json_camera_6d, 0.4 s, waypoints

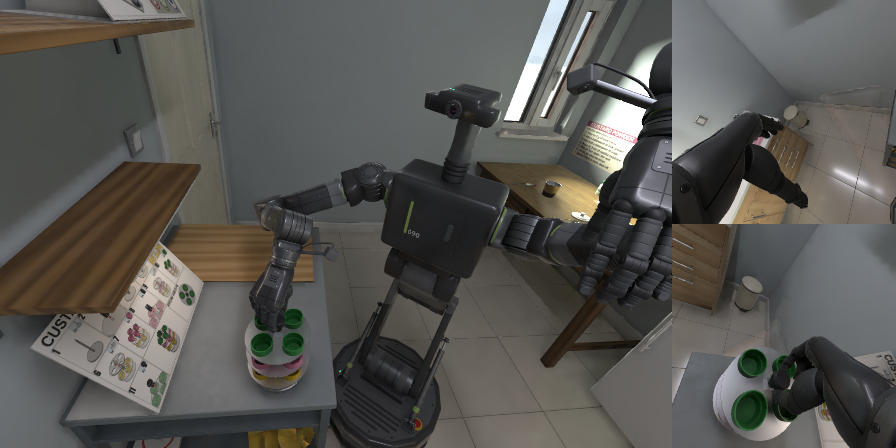R -135 224 705, -9 82 56, -34 50 -79, 15, tips 12 26 124, 18 66 125, 7 45 69, -10 41 63, -21 40 56. L 297 39 355, -9 83 56, 55 -42 72, 96, tips 15 12 123, 21 -106 124, 4 -106 125, -13 -107 122, -28 -104 102. Base. Camera 783, 9 -82 -56
{"right": {"position": [-0.135, 0.224, 0.705], "rotation": [0.934, 0.266, -0.237, -0.345, 0.505, -0.791], "gripper": 0.015, "thumb": [0.012, 0.026, 0.124], "index": [0.018, 0.066, 0.125], "middle": [0.007, 0.045, 0.069], "ring": [-0.010, 0.041, 0.063], "little": [-0.021, 0.040, 0.056]}, "left": {"position": [0.297, 0.039, 0.355], "rotation": [-0.828, -0.370, 0.421, 0.554, -0.424, 0.716], "gripper": 0.096, "thumb": [0.015, 0.012, 0.123], "index": [0.021, -0.106, 0.124], "middle": [0.004, -0.106, 0.125], "ring": [-0.013, -0.107, 0.122], "little": [-0.028, -0.104, 0.102]}, "base": [0.000, 0.000, 0.000]}

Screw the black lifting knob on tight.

{"right": {"position": [-0.134, 0.223, 0.705], "rotation": [0.934, 0.267, -0.237, -0.345, 0.505, -0.791], "gripper": 0.021, "thumb": [0.018, 0.021, 0.125], "index": [0.014, 0.071, 0.125], "middle": [0.007, 0.045, 0.068], "ring": [-0.010, 0.041, 0.062], "little": [-0.022, 0.040, 0.057]}, "left": {"position": [0.297, 0.039, 0.355], "rotation": [-0.828, -0.370, 0.422, 0.554, -0.423, 0.717], "gripper": 0.096, "thumb": [0.015, 0.012, 0.123], "index": [0.021, -0.106, 0.124], "middle": [0.004, -0.106, 0.125], "ring": [-0.013, -0.107, 0.122], "little": [-0.028, -0.104, 0.102]}, "base": [0.000, 0.000, 0.000]}
